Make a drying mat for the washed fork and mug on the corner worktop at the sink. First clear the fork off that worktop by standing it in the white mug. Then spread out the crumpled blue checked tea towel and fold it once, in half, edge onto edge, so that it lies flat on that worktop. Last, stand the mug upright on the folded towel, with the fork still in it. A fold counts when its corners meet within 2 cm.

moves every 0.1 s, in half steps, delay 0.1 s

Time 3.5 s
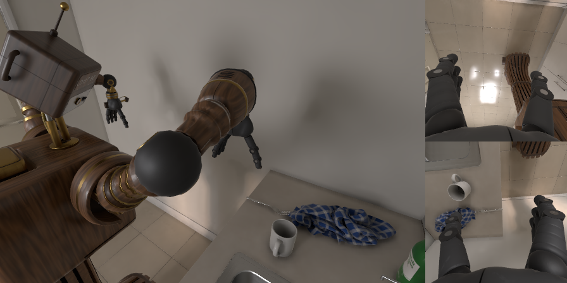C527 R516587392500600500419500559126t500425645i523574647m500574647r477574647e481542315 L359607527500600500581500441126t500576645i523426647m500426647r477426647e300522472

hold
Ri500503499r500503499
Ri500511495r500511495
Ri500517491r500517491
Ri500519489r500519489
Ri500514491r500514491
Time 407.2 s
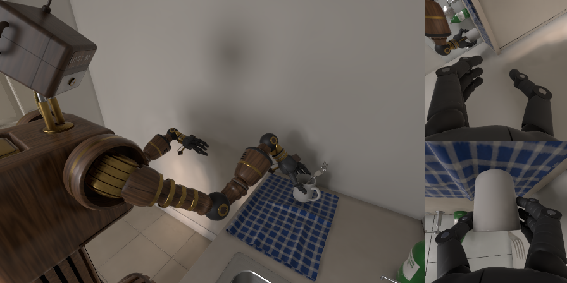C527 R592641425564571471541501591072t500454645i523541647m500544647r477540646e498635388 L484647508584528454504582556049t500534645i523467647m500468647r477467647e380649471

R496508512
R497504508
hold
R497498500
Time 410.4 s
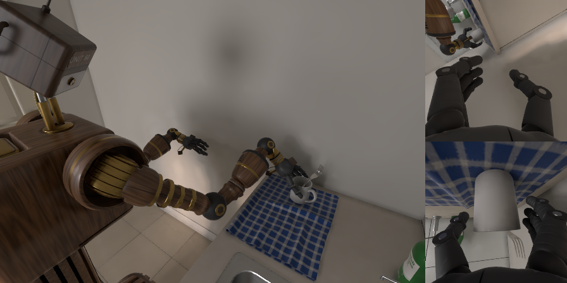C527 R591647428565571472540500592103t500439645i523560647m500560647r477560647e496637389 L483647508584528454504582556049t500534645i523467647m500468647r477467647e380649471

R490490503
R482480507
R475472511
R465462514
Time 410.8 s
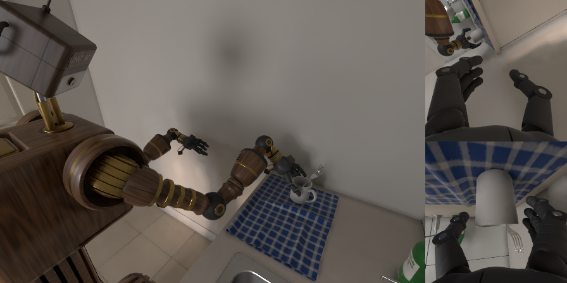C527 R588643429565571472540500592103t500439645i523560647m500560647r477560647e495637390 L483647508584528454504582557049t500534645i523467647m500468647r477467647e380649471

R458452517
R449446522498496499500
R441442524499492494500
R435446522496482485500
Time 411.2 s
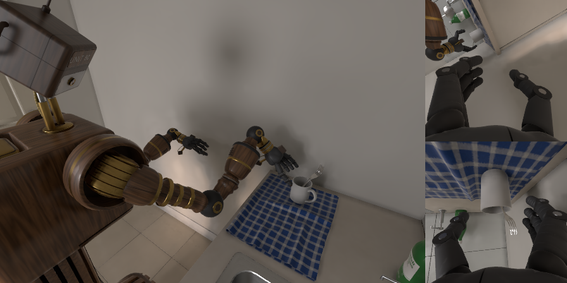C527 R577631434567569474537499593103t500439645i523560647m500560647r477560647e492639394 L483647508584528454504582556049t500534645i523467647m500468647r477467647e380649471

R431450519495472476500
R431456519494468474500
R434460516494470474500
R442468515495474476500
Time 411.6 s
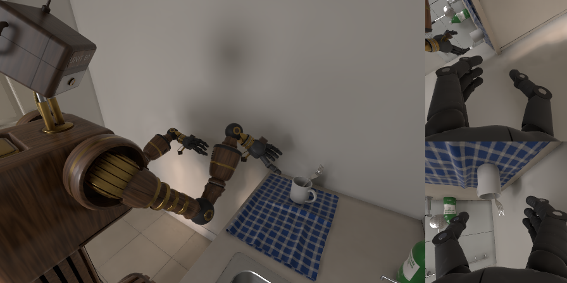C527 R562621438584554489514498599103t500439645i523560647m500560647r477560647e482649392 L483647508584528454504582556049t500534645i523467647m500468647r477467647e380649471

R451474513496476482500
R460478510496480485500
R471484506497486488500
R479490505499492492500
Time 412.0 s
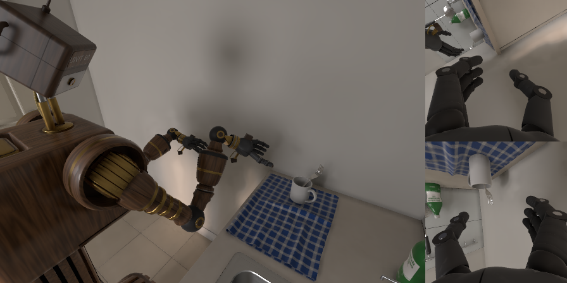C527 R553616441590543501499500600103t500439645i523560647m500560647r477560647e474655391 L483647508584528454504582556049t500534645i523467647m500468647r477467647e380649471

R488494503499494494500
hold
R500498500
hold
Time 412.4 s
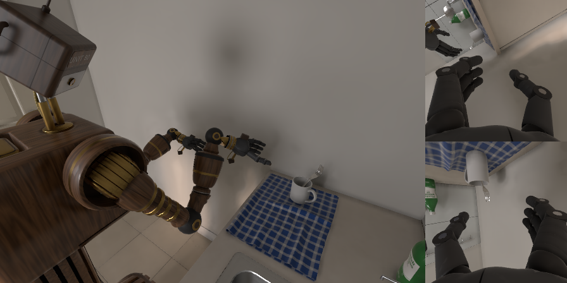C527 R551615442591541504496500600103t500439645i523560647m500560647r477560647e472656391 L483647508584528454504582557049t500534645i523467647m500468647r477467647e380649471

hold
R504506495503500502500
R510512490505500506500
R519522481509502509500
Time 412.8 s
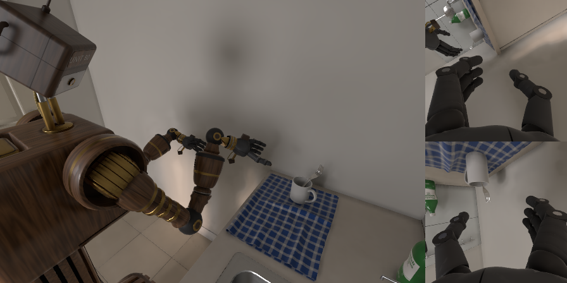C527 R552616441590543504496498600103t500439645i523560647m500560647r477560647e474656388 L483647508584528454504582556049t500534645i523467647m500468647r477467647e380649471

R526534472512504514500
R529544457516508522500
R533550442518514526500
R533550425518520530500
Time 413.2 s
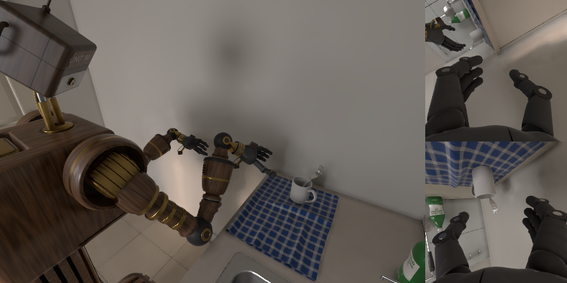C527 R559626432583555504504487599103t500439645i523560647m500560647r477560647e486651370 L483647508584528454504582556049t500534645i523467647m500468647r477467647e380649471

R528548414517524535500
R523540408514528535500
R521536407510532537500
R522536412510536540500
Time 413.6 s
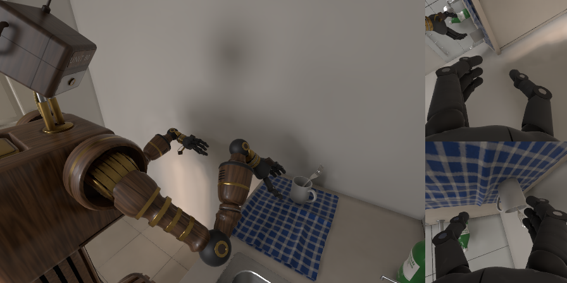C527 R564636411566575494529481594103t500439645i523560647m500560647r477560647e499634344 L483647508584528454504582557049t500534645i523467647m500468647r477467647e380649471

R526540420512538541500
R533544428514538542500
R536546434518536543500
R534540443520536540500
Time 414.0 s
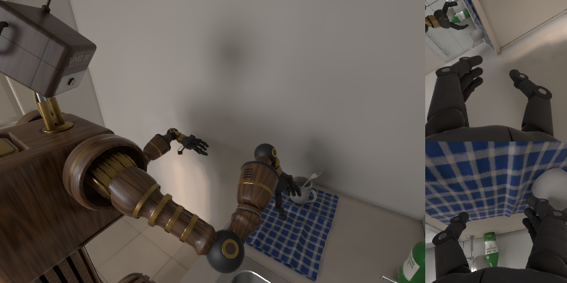C527 R571647395536592488560486578103t500439645i523560647m500560647r477560647e504619333 L483647508584528454504582556049t500534645i523467647m500468647r477467647e380649471

R528530451522534534500
R523520462521530525500
R517512470517524517500
R510506480512516511500
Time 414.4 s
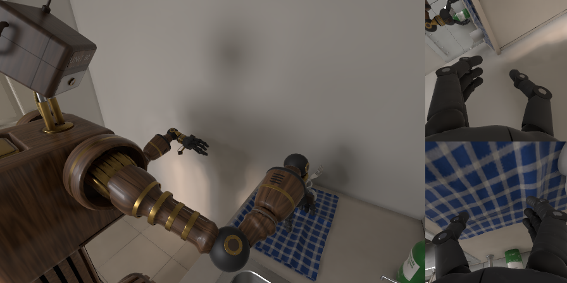C527 R576652386514599498579490560103t500439645i523560647m500560647r477560647e506612330 L483647508584528454504582557049t500534645i523467647m500468647r477467647e380649471

R507504488505510506500
R502516494502504504500
R498528496
R498530496
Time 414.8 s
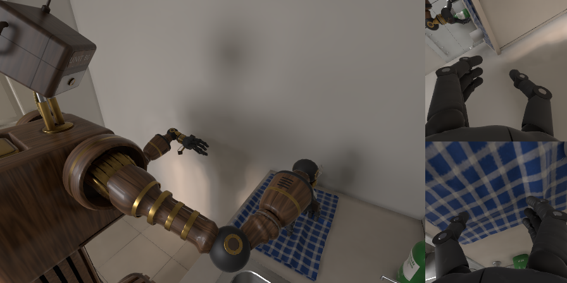C527 R576656384511599500582491556103t500439645i523560647m500560647r477560647e506612329 L483647508584528454504582556049t500534645i523467647m500468647r477467647e380649471

R500522497
R498514499
R498508499
hold
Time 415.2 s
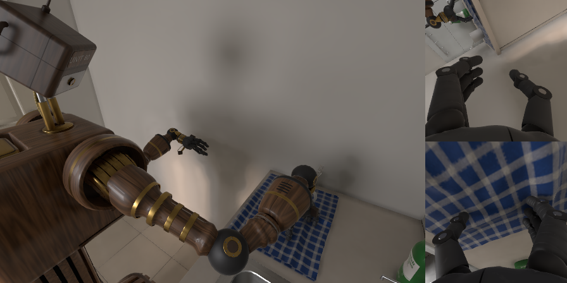C527 R576659383511599499582492556103t500439645i523560647m500560647r477560647e505613329 L483647508584528454504582557049t500534645i523467647m500468647r477467647e380649471

hold
R500502497
R496502495
R494502491t500499500
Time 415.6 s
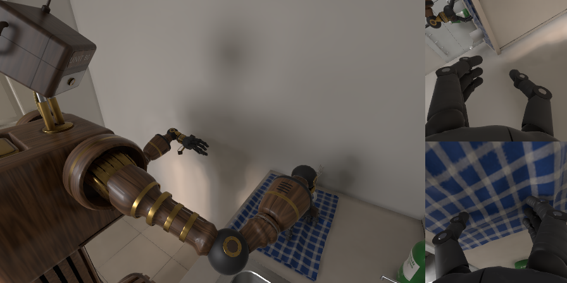C527 R576659383510599499582492556103t500439645i523560647m500560647r477560647e505613328 L483647508584528454504582556049t500534645i523467647m500468647r477467647e380649471

R495502489
R494500491
R495502494
R496502495t500498500
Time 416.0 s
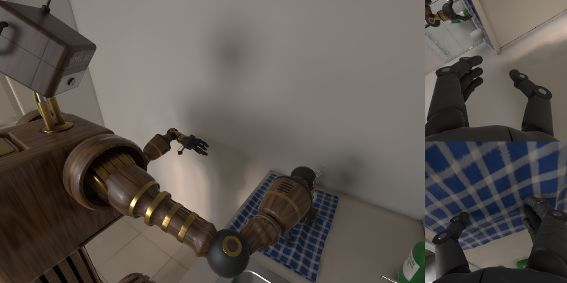C527 R574659381511599499582492556102t500440645i523560647m500560647r477560647e505609324 L483647508584528454504582556049t500534645i523467647m500468647r477467647e380649471

hold
Rt500497499
Rt500496499
R502500501
R500496500
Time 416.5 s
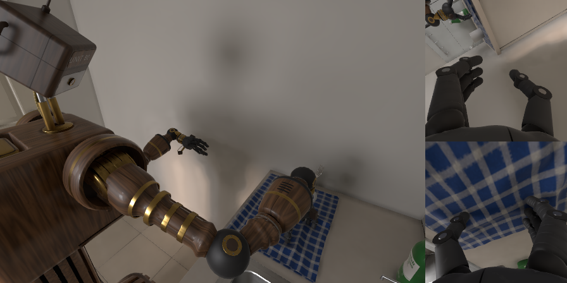C527 R574659381510599499582492556103t500439645i523560647m500560647r477560647e505608324 L483647508584528454504582556049t500534645i523467647m500468647r477467647e380649471

R500490500
R502480501t500499500
R502472507t500501501
R501470516498496496500
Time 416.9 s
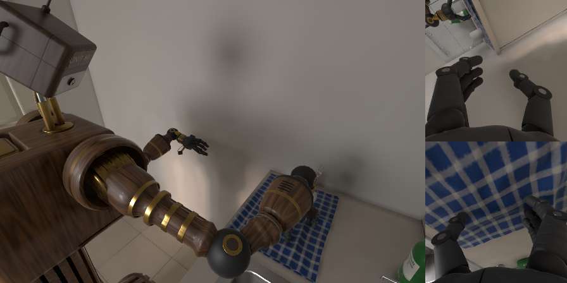C527 R574657381511599500582491556105t500437644i523560647m500560647r477560647e505607324 L483647508584528454504582557049t500534645i523467647m500468647r477467647e380649471

R498474523493490492500
R489480532486480485500t500501500
R480484540481470479500
R471474550478464469500
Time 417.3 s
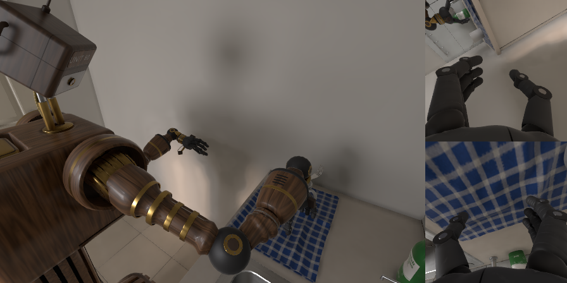C527 R573651387520598494574489566104t500438645i523560647m500560647r477560647e505613329 L483647508584528454504582557049t500534645i523467647m500468647r477467647e380649471

R465462561476460462500
R463454567478460459500
R464450573485462457500
R467454580489464457500
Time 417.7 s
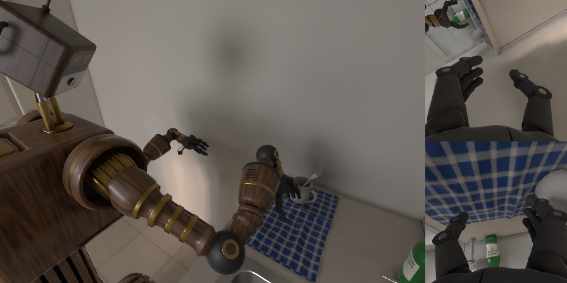C527 R566642401550586489547484587104t500438645i523560647m500560647r477560647e502625336 L483647508584528454504582556049t500534645i523467647m500468647r477467647e380649471

R469460589490464460500
R469462594490464463500
R468460595488466462500
R463454587486472462500
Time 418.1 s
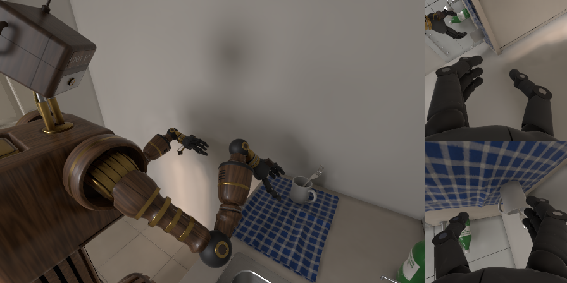C527 R560632421575567501515482597104t500438645i523560647m500560647r477560647e492645357 L483647508584528454504582557049t500534645i523467647m500468647r477467647e380649471

R457448575482478464500
R502502497500500500500
hold
L503498500
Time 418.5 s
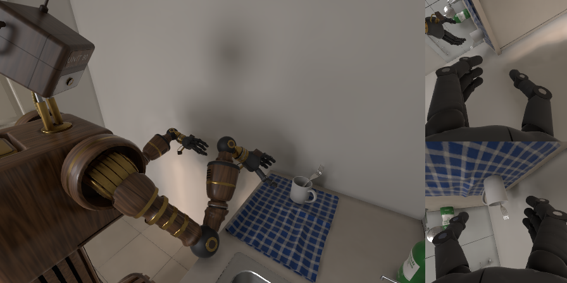C527 R558628426581558503507484599104t500438645i523560647m500560647r477560647e490648361 L483647508584528454504582556049t500534645i523467647m500468647r477467647e380649471

hold
R503500500 L501500498
hold
R502496501e499494502 L500496500e500494500
R500484500e499484502 L500484500e500482500
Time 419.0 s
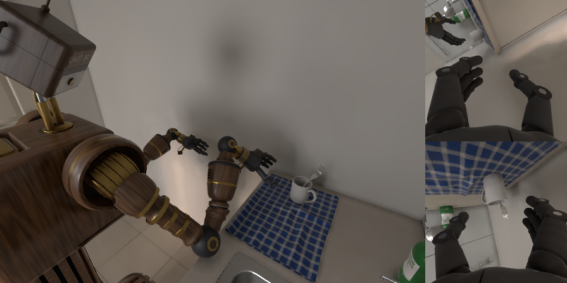C527 R558627426581558503507484599104t500438645i523560647m500560647r477560647e490648362 L483647508584528454504582557049t500534645i523467647m500468647r477467647e380649471

R500470500e500470500 L500468500e500468500
R498458499e502460501 L498456499e502460501
R498448499e504456505 L498448499e502456501
R498450499e504456505 L500450500e502458501
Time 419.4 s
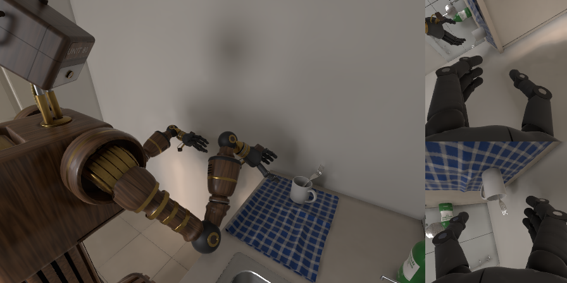C527 R558620427581558503507484599104t500438645i523560647m500560647r477560647e490640362 L483639508584528454504582556049t500534645i523467647m500468647r477467647e380641471

R500458500e502460501 L500456500e500460500
R500462500e500462500 L500462500e500462500
R500462500e500462500 L500462500e500462500
R500464500e498462499 L498464499e500462500
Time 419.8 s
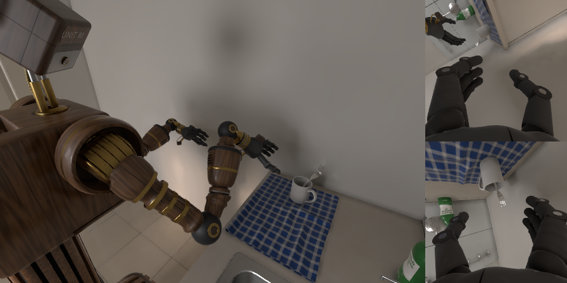C527 R558610427581558503507484599104t500438645i523560647m500560647r477560647e490631363 L483630508584528454504582556049t500534645i523467647m500468647r477467647e380632471

R500462500e498460499 L498462499e498460499
R498458499e500458500 L500458500e500458500
R498458499e500458500 L500458500e500458500
R500460500e500460500 L500460500e500460500
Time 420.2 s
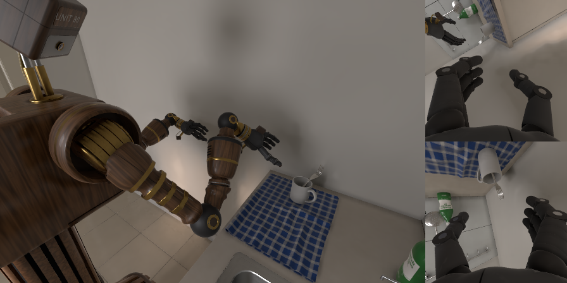C527 R558601427581558503507484599104t500438645i523560647m500560647r477560647e490621362 L483620508584528454504582557049t500534645i523467647m500468647r477467647e380623471

R501466498e497464498 L498466499e498462499
R498478499e494472495 L498478499e498468499
R498492499
hold
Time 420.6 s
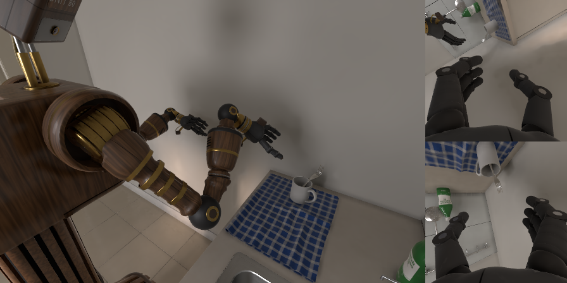C527 R558595426581558503507485599104t500438645i523560647m500560647r477560647e489615361 L483614508584528454504582557049t500534645i523467647m500468647r477467647e380616471

hold
hold
hold
hold
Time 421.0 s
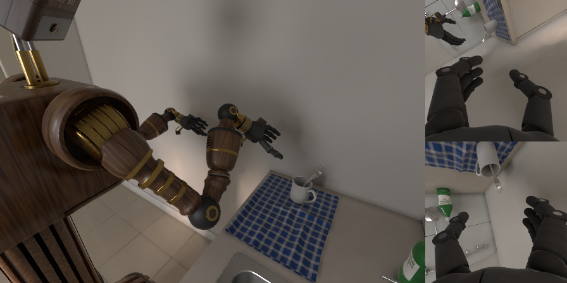C527 R558595427581558503507484599104t500438645i523560647m500560647r477560647e489616362 L483615508584528454504582556049t500534645i523467647m500468647r477467647e380617471

hold
hold
hold
hold
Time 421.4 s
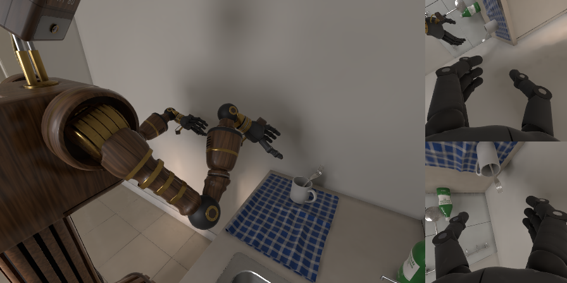C527 R558595426581558503507484599104t500438645i523560647m500560647r477560647e489616362 L483615508584528454504582557049t500534645i523467647m500468647r477467647e380617471

hold
hold
hold
hold
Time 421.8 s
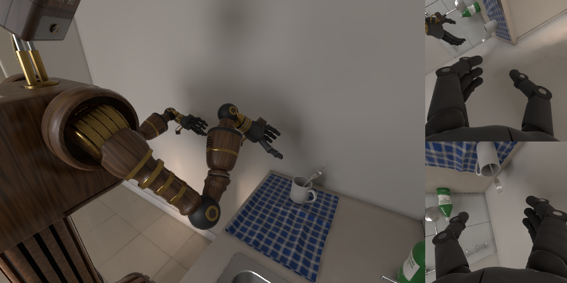C527 R558595426581558503507484599104t500438645i523560647m500560647r477560647e489616362 L483615508584528454504582557049t500534645i523467647m500468647r477467647e380617471

done
